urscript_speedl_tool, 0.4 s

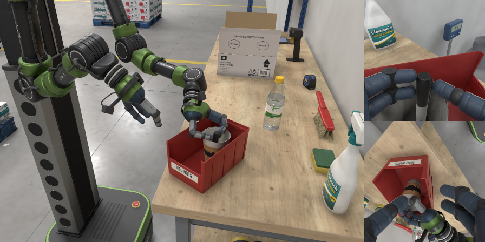R -90 424 695, 40 89 21, -69 14 71, 44, tips 0 -31 145, 12 30 147, -12 30 146. L 105 515 738, 54 38 -75, -83 11 -54, 19, tips 0 19 129, 12 -18 130, -12 -17 130. Camera 642, 0 53 85, 100 1 0

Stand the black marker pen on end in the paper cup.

speedl(in_tool([0.000, 0.000, 0.000, 0.00, 0.00, 0.00]), a=5) # right
rq_move(166) # right
set_thumb([0.000, 0.000, 0.000]) # right
set_index([0.000, 0.000, 0.000]) # right
set_middle([0.000, 0.000, 0.000]) # right
speedl(in_tool([0.000, 0.000, 0.000, 0.00, 0.00, 0.00]), a=5) # left
rq_move(193) # left
set_thumb([0.000, 0.010, 0.000]) # left
set_index([0.000, -0.010, 0.000]) # left
set_middle([0.000, -0.012, 0.000]) # left
